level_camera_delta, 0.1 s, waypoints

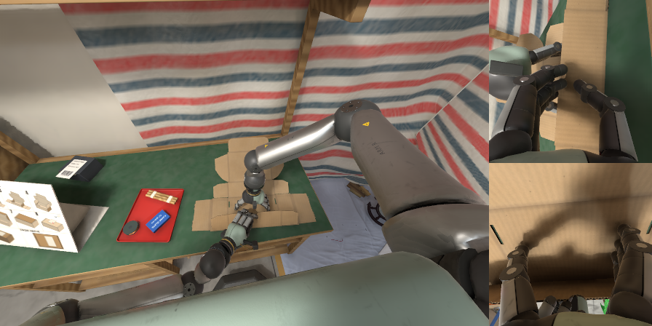R 37 709 331, 0 100 0, 100 0 7, 126, tips 0 -75 145, 23 74 147, 0 74 146, -23 73 147. L 26 670 255, 52 43 74, 4 85 -53, 8, tips 0 14 144, 23 -13 146, 0 -13 147, -23 -25 149. Base. Head -10 50. Camera 1467, 0 77 64, 100 0 0

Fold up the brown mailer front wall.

R501505499501501501500t500503501i500500500m500500500r500495502 L498509511491500500501t500500500i500501500m500500500r500505499 B500500500 E497501
